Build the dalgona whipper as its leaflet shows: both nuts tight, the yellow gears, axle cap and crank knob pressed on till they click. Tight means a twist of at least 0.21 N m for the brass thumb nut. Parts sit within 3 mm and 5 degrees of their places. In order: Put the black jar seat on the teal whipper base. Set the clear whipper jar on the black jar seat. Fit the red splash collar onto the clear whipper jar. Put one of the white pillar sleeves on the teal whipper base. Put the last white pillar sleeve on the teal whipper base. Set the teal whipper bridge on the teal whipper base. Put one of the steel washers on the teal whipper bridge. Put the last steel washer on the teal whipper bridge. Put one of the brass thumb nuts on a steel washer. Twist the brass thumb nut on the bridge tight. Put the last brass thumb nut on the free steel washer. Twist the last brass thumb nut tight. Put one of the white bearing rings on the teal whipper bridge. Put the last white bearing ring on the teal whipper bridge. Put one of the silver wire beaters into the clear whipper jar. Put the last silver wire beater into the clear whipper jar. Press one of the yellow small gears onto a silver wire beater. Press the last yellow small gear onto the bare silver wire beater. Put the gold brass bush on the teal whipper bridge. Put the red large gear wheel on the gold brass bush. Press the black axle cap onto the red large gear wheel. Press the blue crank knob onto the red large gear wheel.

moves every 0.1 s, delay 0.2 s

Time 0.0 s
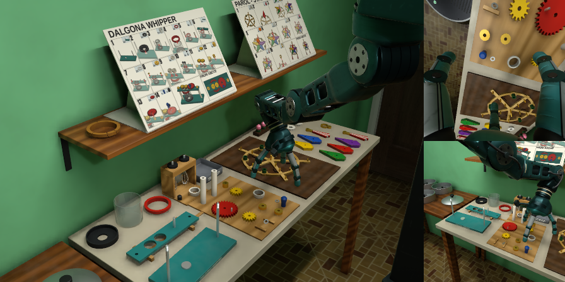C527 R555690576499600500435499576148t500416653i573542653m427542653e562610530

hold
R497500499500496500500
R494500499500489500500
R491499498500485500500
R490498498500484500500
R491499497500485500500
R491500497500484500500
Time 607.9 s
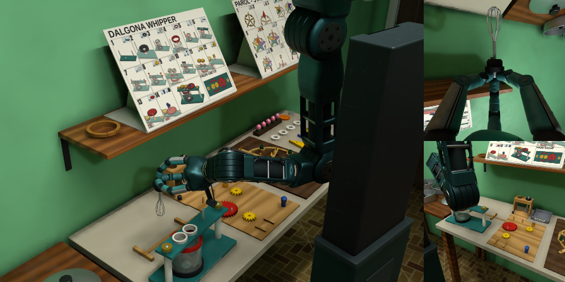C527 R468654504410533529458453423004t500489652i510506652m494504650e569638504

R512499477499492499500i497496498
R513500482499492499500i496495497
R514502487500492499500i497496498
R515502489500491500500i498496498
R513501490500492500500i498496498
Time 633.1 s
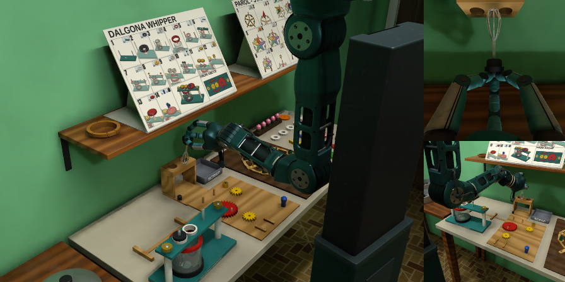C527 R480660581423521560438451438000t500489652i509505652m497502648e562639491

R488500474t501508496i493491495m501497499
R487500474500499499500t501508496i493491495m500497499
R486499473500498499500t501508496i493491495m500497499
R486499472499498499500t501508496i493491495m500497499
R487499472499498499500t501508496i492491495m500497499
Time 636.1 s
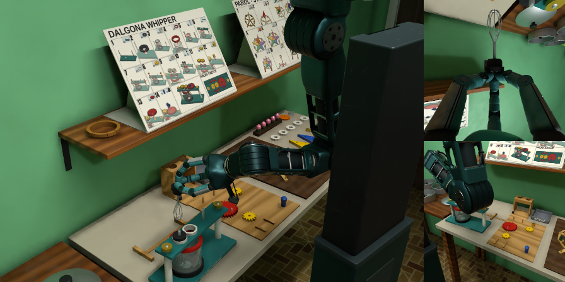C527 R481653501410539518464454419000t500489652i509505652m497502648e579635513

R508501493t501507496i493491495m500497499
R506501494500498500500t501507496i493491495m500497499
R504501495t501508496i493491495m500497499
R502501497500499499500t501508497i493491495m500497500
Rt501508497i492491495m500497500
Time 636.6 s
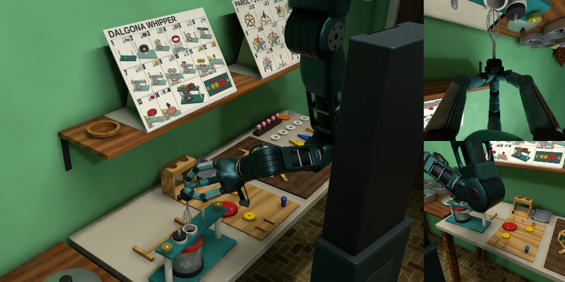C527 R485654497409540513468454417000t500489651i509505651m497502647e579633519

Rt501507496i492491494m500497499
Rt501507496i492491495m501497499
Rt501507496i492491495m500497499
R501501500499500500500t501508496i492491494m500497499
Rt501508496i492491494m500497499
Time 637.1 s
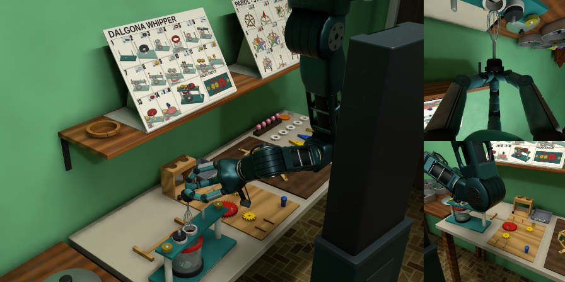C527 R486654496410541513468454417000t500489651i509505652m497502648e579633519

R502502500499500499500t501507496i492491494m500497499
R501503500t501507497i493491495m500497499
R501504501499500499500t501507496i493491494m500497499
R500506501t501508496i493491494m500497499
R500506501t501508496i493491495m500497499
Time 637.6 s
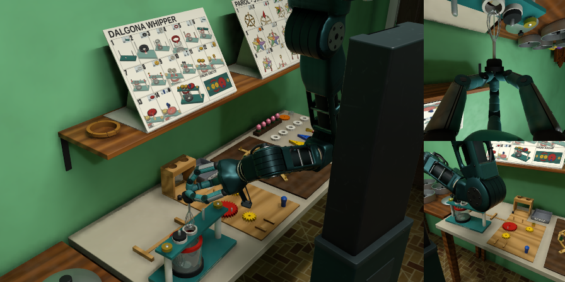C527 R486656497410542512467453418000t500489652i509505652m497502648e580633519

R500506501t501507496i493491495m500497499
R500506500t501507496i493491495m500497499
R500506500t501508496i492491494m500497499
R500505500t501508496i492491494m500497499
R501505501t501507496i492491494m500497499
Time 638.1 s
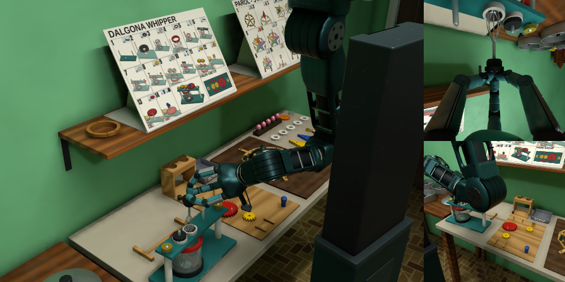C527 R486659497410542512467453418000t500489651i509505652m497502648e580633519

R501505500t501507497i493491495m500497500
R500505500t501507497i493491495m500497500
R500505500t501507496i493491494m500497499
R500506500t501508496i493491495m500497499
R499506500500501500500t501508496i493491495m500497499
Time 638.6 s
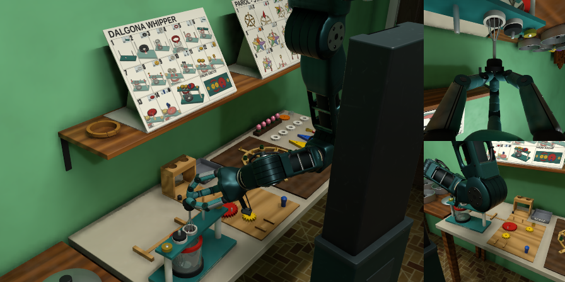C527 R486662497410542512467453418000t500489652i509505652m497502648e581633520

R499505500t501507497i493491495m500497499
R500505500t501507497i493491495m500497499
R500506500t501508496i493491495m500497499
R500506500t501508496i493491495m500497499
R500506500500501500500t501508496i493491495m500497499
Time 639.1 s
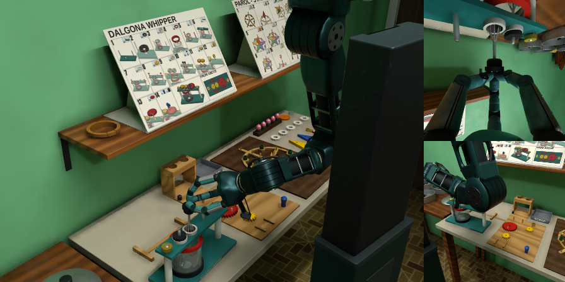C527 R486665497410542513466453418000t500489652i509505652m497502648e580633519

R500506499t501507496i492491494m500497499
R500505499t501507496i492491494m500497499
R500505499t501507496i492491494m500497499
R500505499500501500500t501507496i493491494m500497499
R500505499t501507496i493491494m500497499
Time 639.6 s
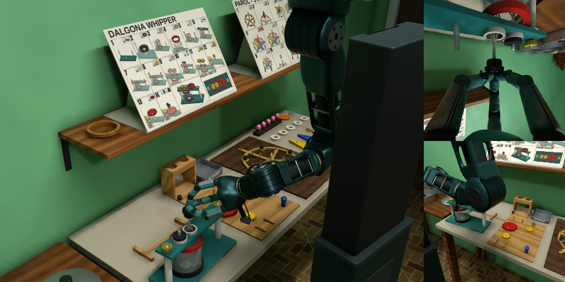C527 R486668497410542514466453419000t500489651i509505652m497502648e580633519

R501505499t501507497i493491495m500497499
R501505499t501507496i493491495m500496499
R500506500500501500500t501507496i493491495m500496499
R500506499t501508496i493491495m500497499
R500506499t501508497i493491495m500496500
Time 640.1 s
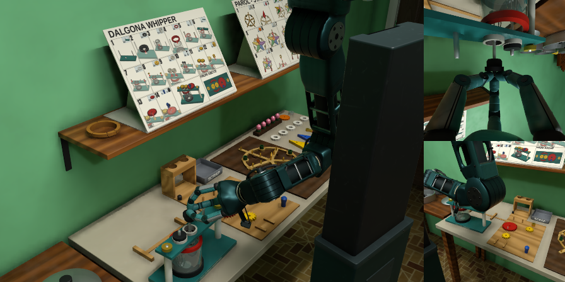C527 R486671496411542515464453419000t500489651i509505651m497502647e578633519

R500506500t501507497i493491495m500496500
R499505501500501499500t501507496i492491495m500496499
R500505501t501508496i492491495m500496499
R500506501500501500500t501508496i492491495m500496499
R500506500t501507497i492491495m500496499
